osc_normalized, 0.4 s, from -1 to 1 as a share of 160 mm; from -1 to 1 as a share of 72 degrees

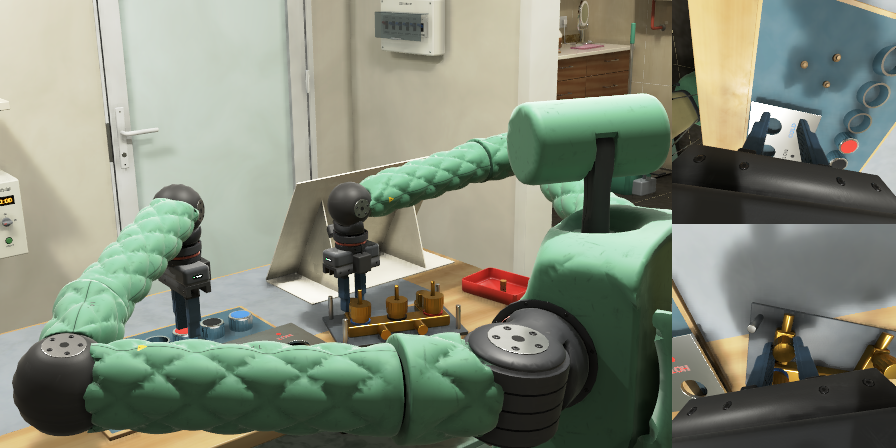R 620 -212 50, 0 0 -100, -31 -95 0, 27. L 709 169 122, 0 0 -100, 94 -35 0, 38. Camera -335 1214 737, 55 -79 -29, -83 -56 -3

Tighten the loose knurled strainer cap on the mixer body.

[-0.001, 0.002, -0.007, -0.001, 0.000, -0.515, 1.00, 0.000, 0.000, 0.000, 0.000, 0.000, 0.000, 0.31]
